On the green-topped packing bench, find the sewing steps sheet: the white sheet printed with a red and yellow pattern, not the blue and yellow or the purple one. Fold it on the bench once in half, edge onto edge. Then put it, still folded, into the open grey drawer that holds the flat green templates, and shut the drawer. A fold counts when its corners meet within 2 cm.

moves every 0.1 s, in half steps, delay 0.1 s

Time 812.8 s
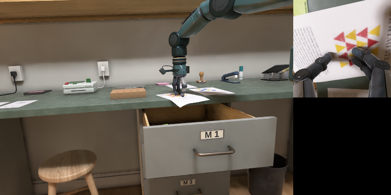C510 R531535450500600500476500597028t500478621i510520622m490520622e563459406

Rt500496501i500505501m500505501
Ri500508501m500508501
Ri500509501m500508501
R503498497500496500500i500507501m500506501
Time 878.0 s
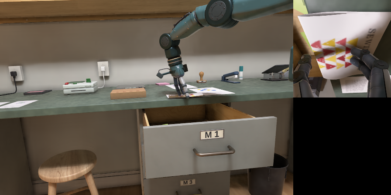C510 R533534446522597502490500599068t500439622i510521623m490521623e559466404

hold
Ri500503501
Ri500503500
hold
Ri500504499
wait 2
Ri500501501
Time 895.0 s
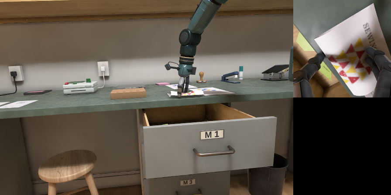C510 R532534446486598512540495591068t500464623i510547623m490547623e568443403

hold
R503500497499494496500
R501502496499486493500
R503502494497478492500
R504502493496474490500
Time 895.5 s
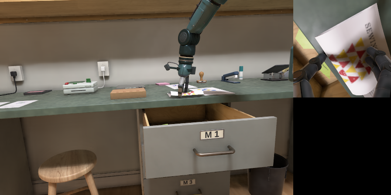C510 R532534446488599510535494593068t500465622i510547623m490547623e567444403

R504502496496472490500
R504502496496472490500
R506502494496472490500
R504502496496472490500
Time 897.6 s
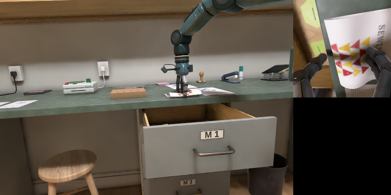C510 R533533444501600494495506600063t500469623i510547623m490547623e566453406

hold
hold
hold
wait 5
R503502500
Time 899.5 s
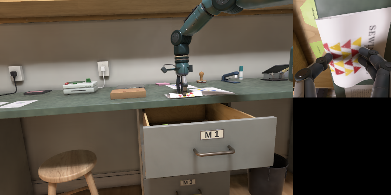C510 R533534444501600494495506600042t500476623i510533623m490533623e566454406

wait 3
Ri500516500m500516500
hold
hold
Rm500506499
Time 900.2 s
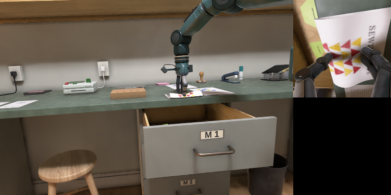C510 R533534444501600494495506600052t500476622i510543624m490542624e566454406

hold
hold
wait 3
R501504499506502500500
R501506499513502501500
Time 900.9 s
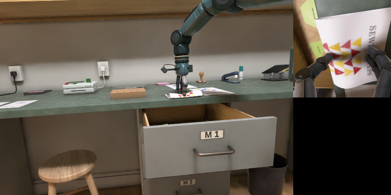C510 R533534445501600495495505600057t500477622i510548623m490548623e566453406

R501506496514500500500
R501504496514498500500
hold
hold
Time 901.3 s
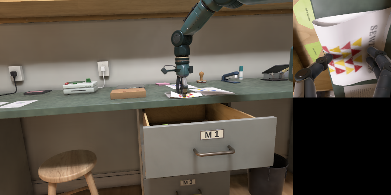C510 R533534445500600504495496600057t500477622i510548623m490548623e565450404

hold
hold
R503502500496502499500
R503500500490502499500
R501496501484500501500
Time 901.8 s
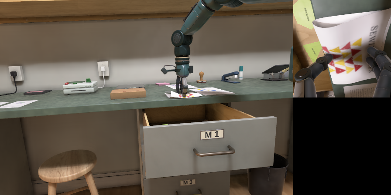C510 R533535445501600502496498600057t500477622i510548623m490548623e565451405

R501494501482500501500
R501494501483500500500
R501496499489500500500
R503498497494500500500
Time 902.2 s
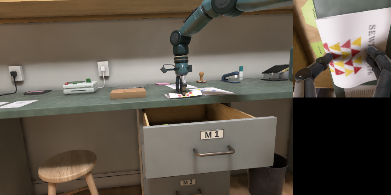C510 R533533445501599490495510599057t500477622i510548623m490548623e566459408

hold
hold
hold
Rt500482500
Rt500481500
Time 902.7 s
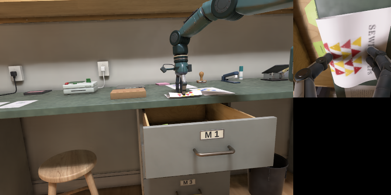C510 R533533445501599488495512599057t500477622i510548623m490548623e566459408

hold
hold
hold
hold
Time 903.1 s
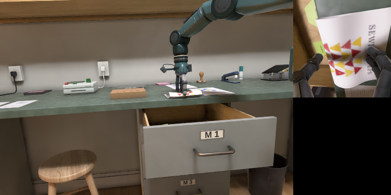C510 R533533445501599488495512599076t500458622i510548623m490548623e566459408

Rt500499500
hold
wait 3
R503502500506500500500
R501504501508500500500
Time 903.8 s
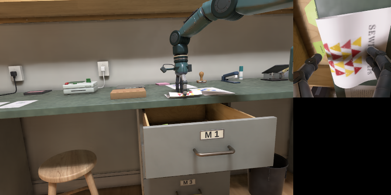C510 R533533445501599490495510599077t500458622i510548623m490548623e566458408

R503506500513500501500
R503506503518500501500
R503506503516500501500
R503504500511500500500
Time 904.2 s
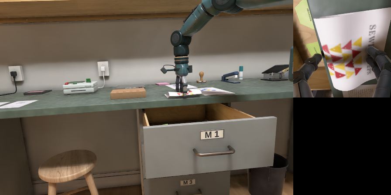C510 R533534446500600499495501600077t500457622i510548623m490548623e565454406

hold
R501502499
hold
hold
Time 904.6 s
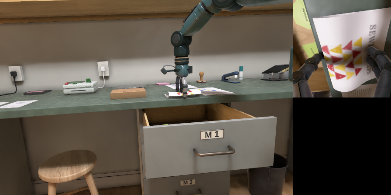C510 R533535447501600503495497600077t500457622i510548623m490548623e565452405

R501500499501500501500
Rt500502499
R503500497499500507500t500503498
R504500499496498513500t500500499
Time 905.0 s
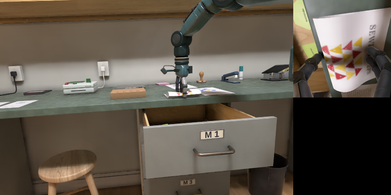C510 R532535447498600503495497600075t500459622i510548623m490548623e566451406

R507500499494498520500t500498500
R507500499493500527500t500498501
R506498500493500524500
R506500500496500516500
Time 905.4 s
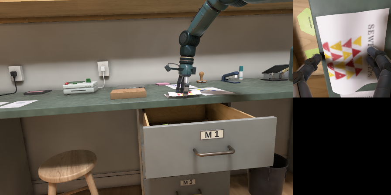C510 R533534447483599499495501600077t500457622i510548623m490549623e570449408

R503502500497500508500
hold
hold
R503502497500500500500i500492500m500500501
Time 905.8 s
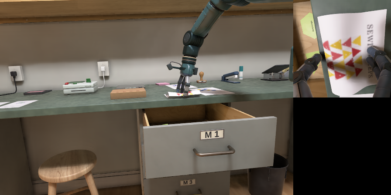C510 R533534447478598497495502600077t500457622i510548623m490549623e573448409

Ri500479500
Ri500479500
Rm500500501
Ri500494500m500499501
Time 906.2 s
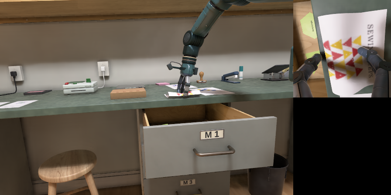C510 R533534447478598497495501600068t500457622i510530623m490549623e573448409

hold
Rm500499500
Rm500498499
hold
Rm500498498
Rm500499499
hold
Rm500501501
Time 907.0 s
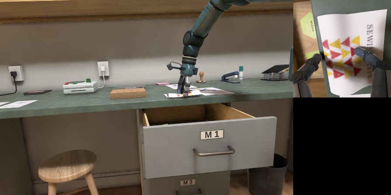C510 R533534447478598497495502600066t500457622i510527623m490548622e573448409

hold
R500500497501500493500
R499500499503500483500
R497500497506500475500
R497498497507500468500
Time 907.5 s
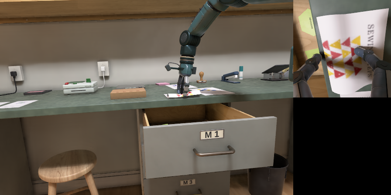C510 R533534447490599499495500600066t500457622i510527623m490549623e569450407

R497498497510500465500
R499500499510500465500
R499500499507500473500
R501500499506500480500
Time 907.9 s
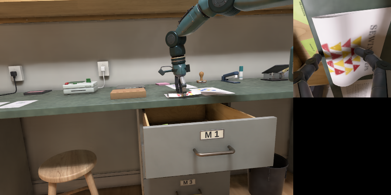C510 R532534447513599505494496600066t500457622i510527623m490549623e562456404

R501500499503500489500
hold
hold
hold
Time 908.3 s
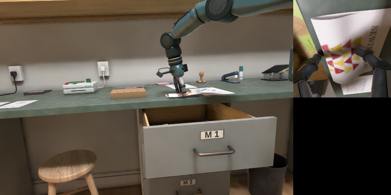C510 R532534447519598506494495600066t500457622i510527623m490549623e559462403

R501500496m500483500
Rm500478500
R503500497
hold
hold
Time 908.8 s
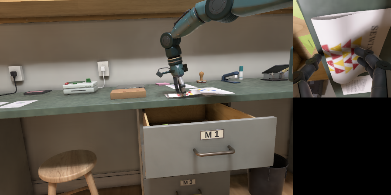C510 R532534447519598506494495600057t500457622i510527623m490531623e559461403

hold
hold
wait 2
R503500497501500507500
R504502499501500513500
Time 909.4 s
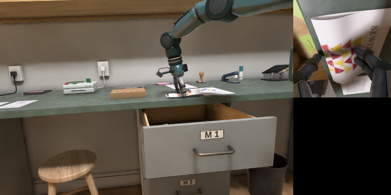C510 R532534447519598506494495600055t500457622i510527623m490527623e559461403

R506502497501500518500
R506502500501500521500
R504502499500500520500
R504502499500500514500
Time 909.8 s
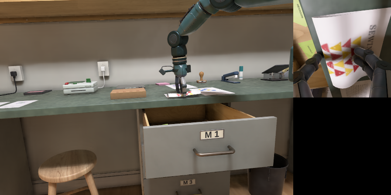C510 R532534447503600507495493600055t500457622i510527623m490527623e564452404

hold
R501500499500500503500
hold
hold
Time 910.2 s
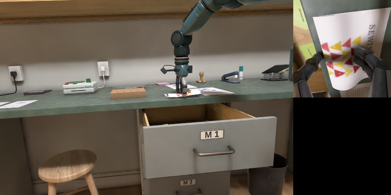C510 R532534447500600507495493600055t500457622i510527623m490527623e565450405

Rt500510500
Rt500517500
hold
hold
hold
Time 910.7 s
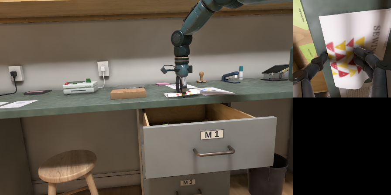C510 R532534447500600507495493600044t500469622i510527623m490528623e565450405

hold
hold
hold
hold
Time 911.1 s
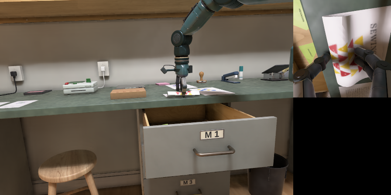C510 R532534447500600507495493600040t500473622i510527623m490528623e565450405

R503502497499500507500
R504502499497500511500
R506502500497500514500
R504502499499500513500
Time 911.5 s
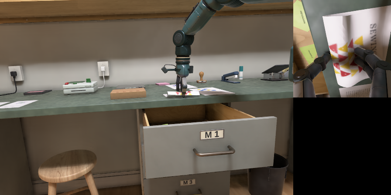C510 R533534447496600506496493600040t500473622i510527623m490528623e567449405

R504500499499498507500
hold
R501502499
hold
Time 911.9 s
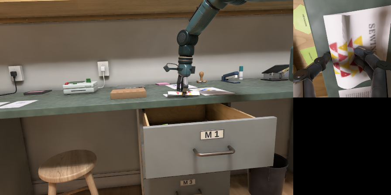C510 R533534448490599505495494600040t500473622i510527623m490528623e569448406

Rm500492500
hold
hold
hold
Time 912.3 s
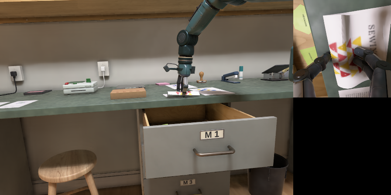C510 R533534448490599505495494600038t500473622i510526623m490525623e569448406

hold
hold
hold
hold
hold
